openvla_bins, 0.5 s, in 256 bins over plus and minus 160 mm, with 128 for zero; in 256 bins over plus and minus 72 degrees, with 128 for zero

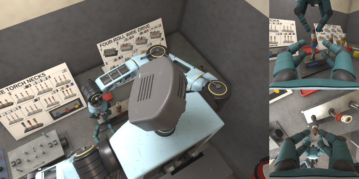R -163 118 975, 2 50 87, 98 -17 8, 18, tips 18 -17 131, 19 17 131, -19 17 131, -19 -17 131. L -153 192 1001, -11 -95 30, 99 -11 4, 42, tips 19 29 131, 19 -30 132, -19 -29 131, -19 29 131. Base. Camera 1079, -2 -50 -86

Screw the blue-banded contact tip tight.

138 122 131 126 87 58 42 128 128 128 128 128 128 128 128 128 128 128 128 128 128 128 128 128 128 96 128 128 128 128 128 128 128 128 128 128 128 128 128 128 128
